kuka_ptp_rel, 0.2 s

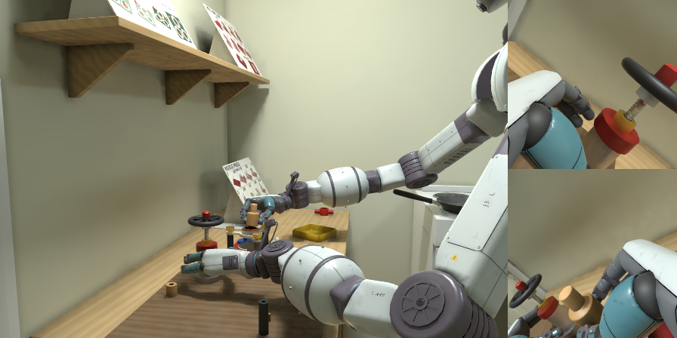R joints 57 45 -54 79 137 -34 -7, 778 -145 131, -13 94 -31, 99 14 0, 16, tips 22 32 153, 23 81 155, 9 56 79. L joints 42 32 -49 94 -30 -40 150, 818 96 64, 69 -63 -36, -69 -72 -6, 88, tips 21 -4 153, 30 -112 154, 6 -113 155. Torso joints 519. Base. Camera 281 1089 457, 37 -92 -12, -93 -37 -1

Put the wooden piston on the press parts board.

R: GRIP(0.5)
L: PTP_REL {A1 -1.59, A2 3.18, A3 0.46, A4 4.09, A5 0.93, A6 -0.98, A7 0.12}
L: GRIP(88.2)
